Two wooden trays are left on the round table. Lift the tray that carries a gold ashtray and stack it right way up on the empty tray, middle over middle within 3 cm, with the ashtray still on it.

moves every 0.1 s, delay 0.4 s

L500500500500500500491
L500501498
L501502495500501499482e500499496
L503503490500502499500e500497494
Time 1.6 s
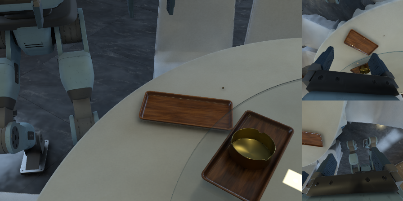C540 R426585413500600500402500482094e329565405 L500597455500600500598500517094e558588528

L506504486499502498491e500496493
L508506481499503498500e500496491
L510508475499504497491e499496486
L511510470499505496500e499495483
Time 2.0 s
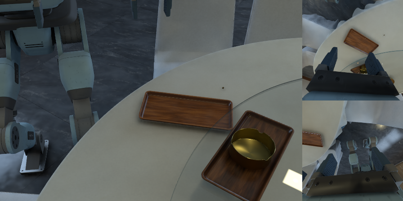C540 R426585414500600500402500482094e330565405 L500598454501600500599499517076e558588527

L513511466499506496492e498498481
L515513464499507495500e496504479
L517515464499507495491
L517517463498508495500
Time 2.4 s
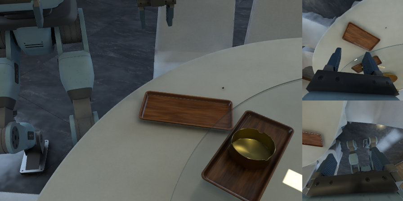C540 R426585414500600500402500482094e330565405 L504601444505600499599495511058e558586522

L517518462498508494491
L517519462498509493500
L516519463498509493491
L516519464498509493500
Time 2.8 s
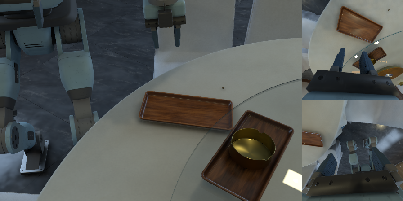C540 R426585414500600500402500482094e329565405 L511607428511599497599489501041e556587513

L516519464498509493491
L515519466498509493500
L514520468498509493500
L514521471498510494500
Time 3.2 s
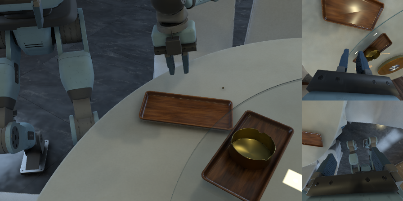C540 R426585413500600500402500482094e329565405 L518615412520598493597479488023e553592504

L515521474498510494500
L514520477498509494500
L512519479498508494500
L511518482498508494500
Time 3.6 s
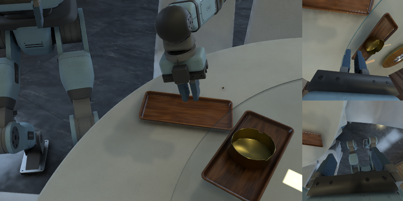C540 R426585413500600500402500482094e329565405 L525624397529595487592469475014e549595495

L511518485498508494500e498501496
L511517488498508495500
L510515489498507495500
L509514491499506496500
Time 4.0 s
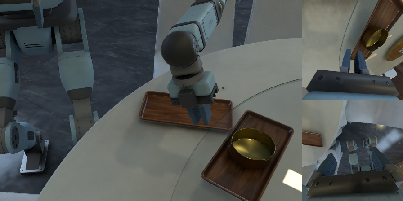C540 R426585413500600500402500482094e329565405 L531632387535592481585461464014e546598491

L508512493499505496500
L506510494499504497500
L504508495499504497500
L503506497499503498500
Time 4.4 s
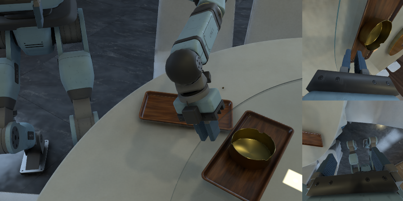C540 R426585414500600500402500483094e329565405 L536640382540588475577453456014e545599489

L502504499
L501502500500501499500
hold
hold
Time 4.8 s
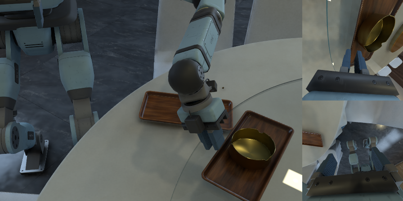C540 R426585413500600500402500482094e330565405 L538644379542586471571449452014e544600489

hold
L500501499
L501502499
L501504499
L502506498
L502507498
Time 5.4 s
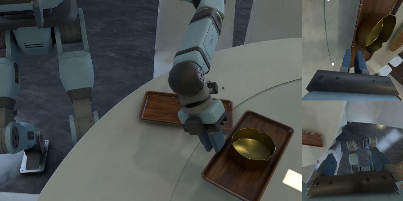C540 R426585413500600500402500482094e329565405 L539645379543586471570448451014e544600489

L503507498
L503506498
L503505498
L502504499
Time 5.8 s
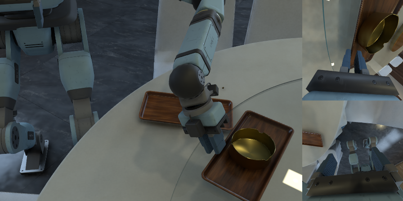C540 R426585414500600500402500483094e329565405 L539646378543586471570448451014e544601489

L501504499
hold
hold
hold
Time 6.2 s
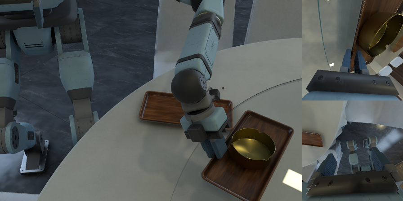C540 R426585413500600500402500482094e329565405 L540649377543586471570448451014e543602488

hold
L501501501500500501486
hold
hold
hold
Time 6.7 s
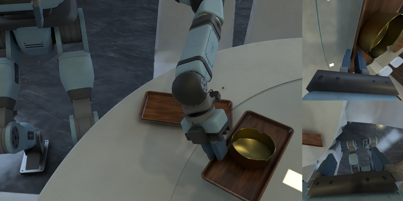C540 R426585413500600500402500483094e329565405 L541650377543586471570448451014e543602488

hold
hold
L500498500
hold
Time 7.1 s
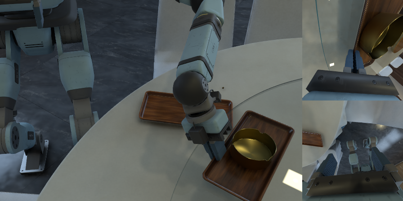C540 R426585413500600500402500482094e329565405 L541650377542586471571449451004e543602488

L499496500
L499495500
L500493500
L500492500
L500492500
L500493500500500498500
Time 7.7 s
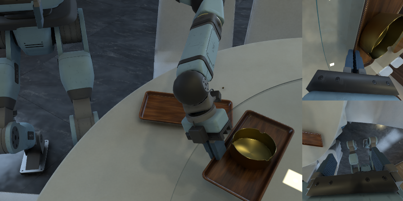C540 R426586413500600500402500482094e329565405 L541650377541586471571450451004e543602488

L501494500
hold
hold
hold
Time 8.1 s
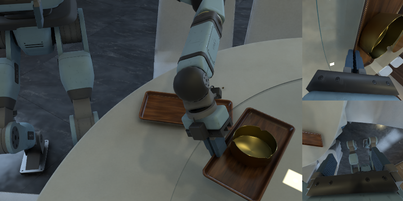C540 R426585413500600500402500483094e330565405 L541647377541586471571449451004e543601488

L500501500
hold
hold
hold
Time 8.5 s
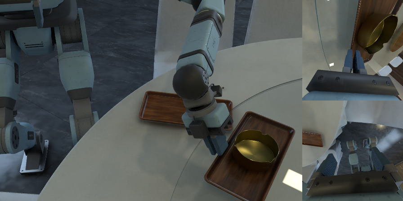C540 R426585414500600500402500482094e329565405 L541646377542586471570448451007e543601488

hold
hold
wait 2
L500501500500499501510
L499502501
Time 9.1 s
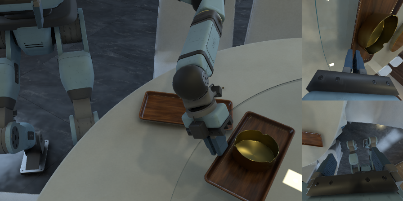C540 R426585413500600500402500483094e329565405 L541646377543586471570448451006e543601488

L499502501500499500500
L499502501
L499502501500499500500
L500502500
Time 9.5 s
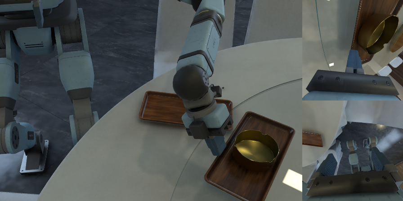C540 R426585413500600500402500482094e329565405 L541646377542586471571449452000e543601488

L501502499500499500500
L502503498
L502504498
L502504499
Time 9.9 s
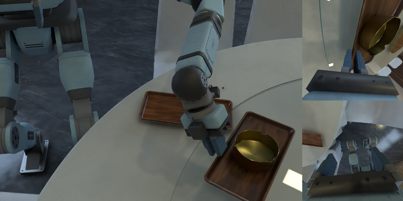C540 R426585413500600500402500482094e329565405 L540647378543586472572449452010e543602488

L502504499
L502505499
L502504499
L502503499
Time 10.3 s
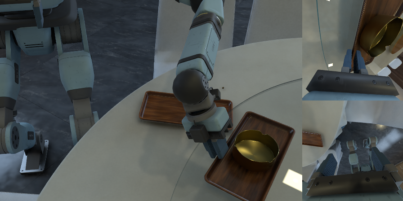C540 R426585413500600500402500482094e329565405 L541648377543586472572449453010e543602488

hold
hold
hold
L500500500500500500490
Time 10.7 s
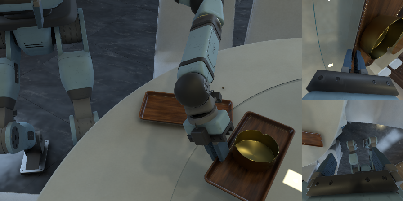C540 R426585413500600500402500482094e329565405 L542650377543586472572449453010e542603487

hold
hold
hold
hold
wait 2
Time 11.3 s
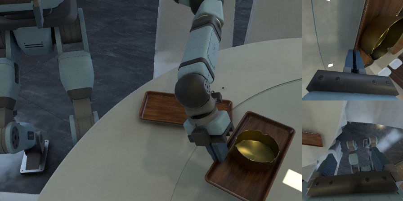C540 R426585413500600500402500483094e329565405 L542651377543586472572449453004e542603487

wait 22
L500499500
hold
L500497500499500499500
L499496500
L500496500
L500496500499500498500
L500496501
L500497501
hold
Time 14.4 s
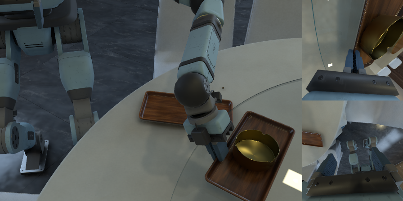C540 R426586413500600500402500482094e329565405 L542650376543586471572448453004e542603487

L499498500
L499498500500500498500
hold
hold
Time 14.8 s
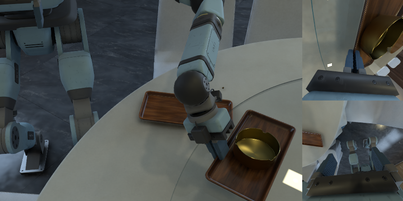C540 R426585413500600500402500482094e329565405 L542649377544585471571447454004e543602488

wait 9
L500498501500501499500
L499498502500502499500
L499498503500502499500
L499497504500503499500
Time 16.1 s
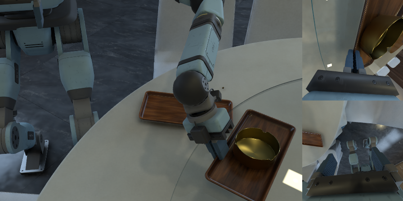C540 R426586413500600500402500482094e329565405 L542649377545585471571447454004e543602488

L498497506500504499500
L497497508500505499500
L497496509500505499500
L496495509500506500500
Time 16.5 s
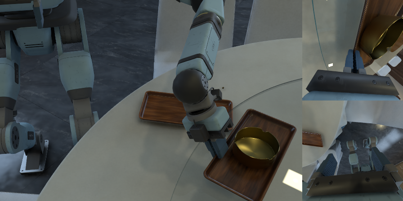C540 R426586413500600500402500482094e329565405 L542648377544584470569446452004e543602489

L495495511500506500500
L493496514500507499500
L492496517500508499500
L492496520500508499500e510491519
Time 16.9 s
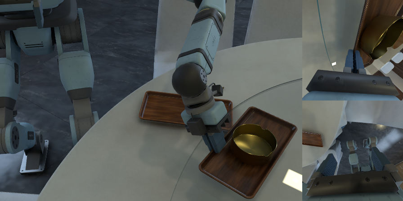C540 R426586413500600500402500482094e329565405 L541647381542584466565446446004e546601493

L492496521500508499500e511489522
L491497523500509499500
L490499525500509499500
L489498528500509500500
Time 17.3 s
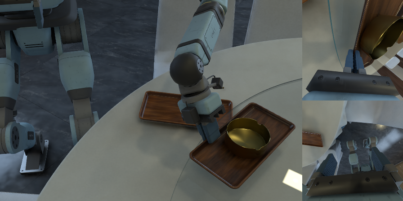C540 R426586413500600500402500483094e329565405 L537646387537585462559447439004e549599499

L488498530500509500500
L488497531500510499500
L487497531500510499500
L487497531500510499500
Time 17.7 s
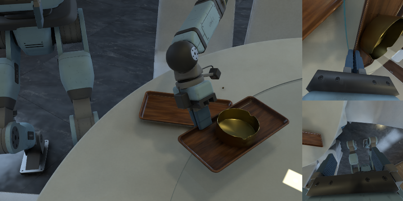C540 R426586413500600500402500482094e329565405 L533645398532584457550446432004e553595509

L487498531500510499500
L486499530500510500500
L486500531500510500500
L488500531500510499500
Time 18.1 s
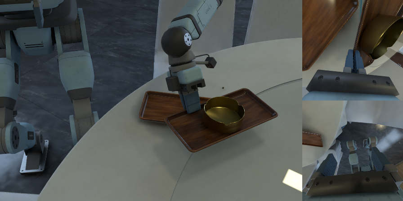C540 R426586413500600500402500482094e329565405 L527644412525584453539446425004e557589522

L489500531500510499500
L489500530499510500500
L489501528499509500500
L490501525500509499500
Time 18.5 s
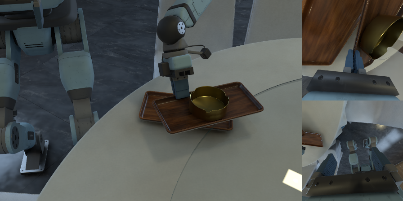C540 R426586413500600500402500482094e330565405 L521644425517585449526447420004e559582533

L492501523500509499500
L493501522500509500500
L494502520500508500500
L495502517499508499500
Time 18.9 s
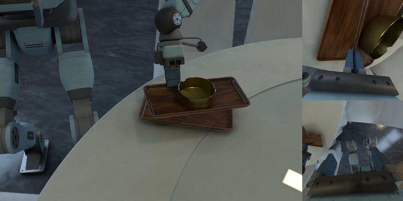C540 R426585413500600500402500483094e329565405 L516645438509584447514446417004e559574544

L496502515499508499500
L497502514500507500500
L497502512500506500500
L499501509499506499500
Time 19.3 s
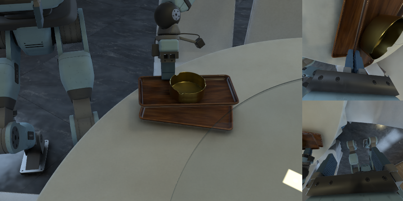C540 R426585413500600500402500483094e329565405 L513646447502585447502447415004e559567550

L500501507499506499500
L500501506499505500500
L500501505499504500500
L501500503499503500500
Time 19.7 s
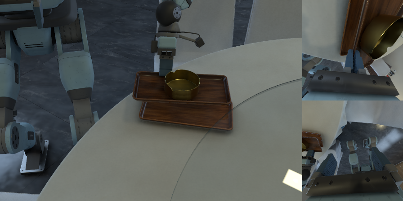C540 R426585413500600500402500483094e329565405 L512647453496585447493447416004e558562554

L501500502499502500500
hold
L500499500499501499500
hold
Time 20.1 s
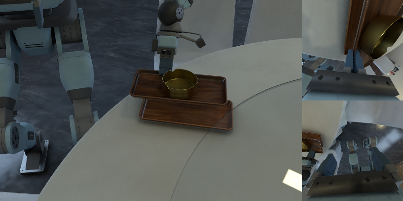C540 R426585413500600500402500483094e329565405 L511648456492584447487446417004e557560556

hold
L500500500
L500502500
L500504500
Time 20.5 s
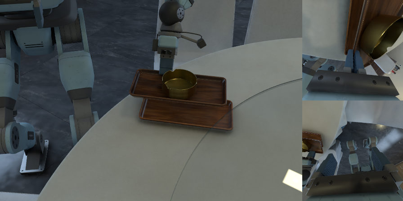C540 R426585413500600500402500482094e330565405 L512648456491584447485446417004e557559557

L500506500500500500500
L500508500
L500509500
L500509500
L500509500499501500500
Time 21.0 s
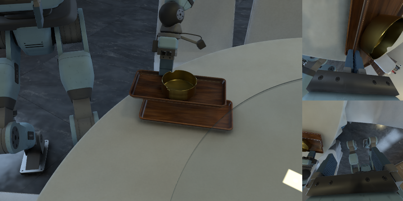C540 R426585413500600500402500482094e330565405 L512649456491584447485446417004e557560556

L501509500
L501508500500500500500
L501507500
L501506500
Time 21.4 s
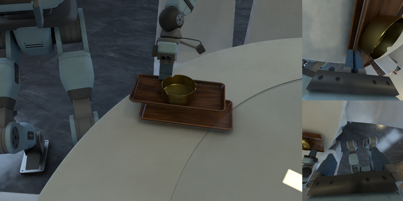C540 R426585413500600500402500482094e330565405 L512654456491585447485447417004e558562554

L503505498
L505503496
L505501495
L505500495
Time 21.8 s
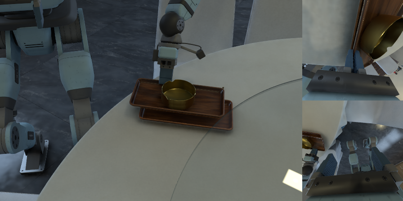C540 R426586413500600500402500482094e330565405 L512658456490585448485447416004e558564553

L507499495
L507498495
L506498495
L506499496
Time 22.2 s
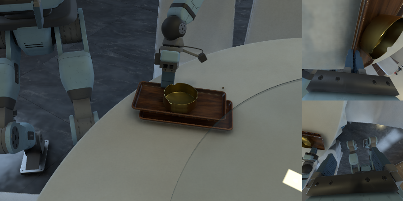C540 R426586413500600500402500482094e329565405 L513660454490585448485447416004e559566552

L505499496
L504499496
L503499497
L502499498
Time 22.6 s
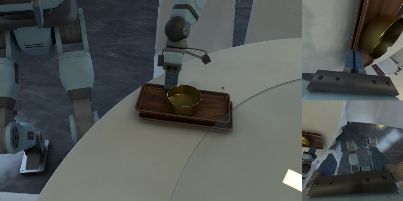C540 R426585413500600500402500482094e329565405 L516660452490585448485447416004e559566551

hold
hold
hold
hold
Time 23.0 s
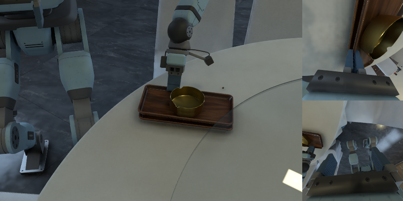C540 R426586413500600500402500482094e330565405 L518660451490585448485447416004e559567551

L500500500
L500501501
L500501501500500500500
L500501500500500499500
L500502499
L501502500500500499500
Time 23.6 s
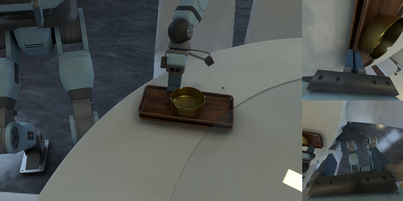C540 R426585413500600500402500482094e330565405 L518660450490585448485447416004e559567551

L502501500
L501501500
L500501501500499500500
hold
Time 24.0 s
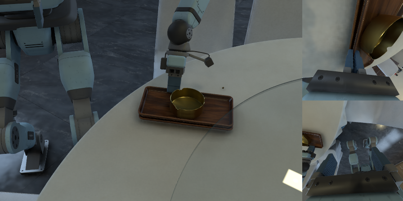C540 R426586413500600500402500482094e330565405 L518662451491585449485448416004e559568550

hold
L500500500500500500514
L500500500500500500508
hold
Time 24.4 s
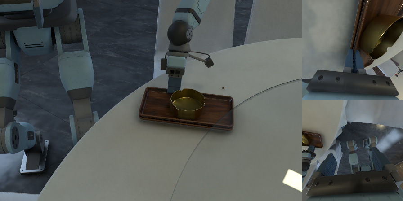C540 R426585413500600500402500482094e330565405 L518662451491586449485448416004e559568550

hold
hold
hold
hold
hold
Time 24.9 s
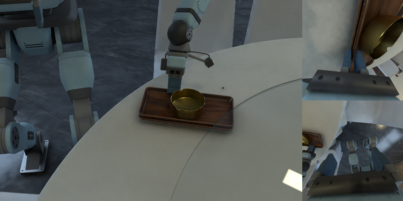C540 R426585413500600500402500482094e330565405 L518662451491586449485448416012e559568550

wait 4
L500499500
L500497501
L501494503
L501492505
L501491506
L501490506
L501488506
L501487506
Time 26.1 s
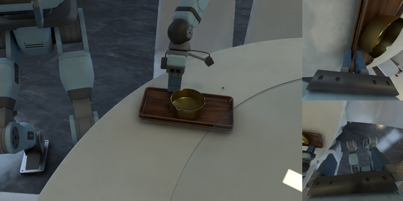C540 R426585413500600500402500482094e330565405 L519661451491586449485448416012e559567551

L501485506
L502484505500500500540e497490512
L501482505500500500540
L500481504500500500540
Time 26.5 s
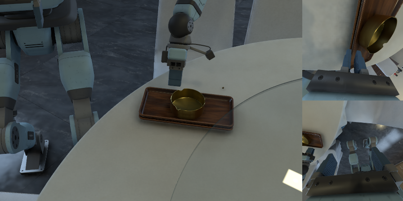C540 R426585413500600500402500482094e330565405 L519656454491586449485448416012e558562554

L500480503500500500540
L500478502500500500540
L500476502500500500534
L500475502
